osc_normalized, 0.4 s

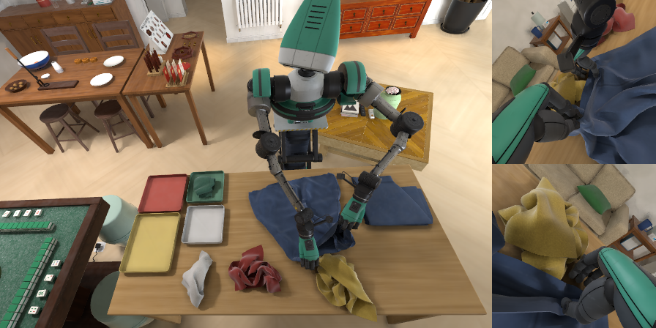R 695 -26 18, 4 0 -100, 99 15 4, 34, tips 15 24 124, 21 72 126, 4 72 125, -13 73 122, -28 75 109. L 575 118 116, 4 -3 -100, -82 57 -5, 0, tips 13 -50 123, 22 -55 127, 3 -59 124, -12 -50 118, -26 -53 107. Base. Camera 1006 -200 1108, -61 -8 -79, -1 100 -9

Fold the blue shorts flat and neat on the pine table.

[0.000, 0.000, 0.000, 0.000, 0.000, 0.000, 0.51, 0.005, 0.052, 0.006, 0.000, -0.057, 0.000, 0.000, -0.046, 0.000, 0.000, -0.046, 0.000, -0.001, -0.047, 0.000, 0.000, 0.000, 0.000, 0.000, 0.000, 0.000, 1.00, 0.000, 0.000, 0.000, 0.000, 0.000, 0.000, 0.000, 0.000, 0.000, 0.000, 0.000, 0.000, 0.000, 0.000, 0.000, 0.000, 0.000, 0.000]
